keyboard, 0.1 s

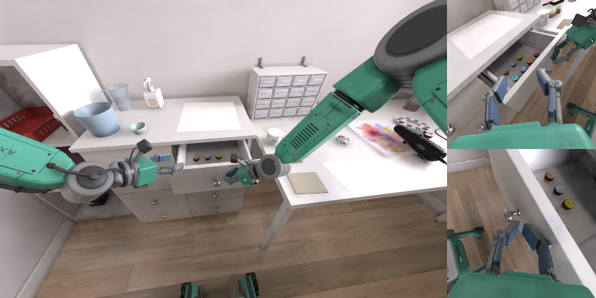R 17 487 368, -64 70 33, 46 1 89, 11. L -164 360 334, 54 47 70, 79 0 -61, 55. Base. Camera 569, 0 67 74, 100 0 0

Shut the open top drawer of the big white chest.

R> a2 w19 x1
